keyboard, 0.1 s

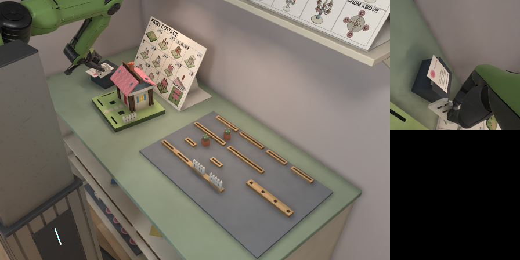R -404 880 1468, 54 79 31, -41 -7 91, 0, tips 15 39 124, 16 55 125, 7 45 63, -10 43 55. Base. Camera 1859, 1 64 77, 100 -1 0

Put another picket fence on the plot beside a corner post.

> d1 f5 w2 k1 q1 j1
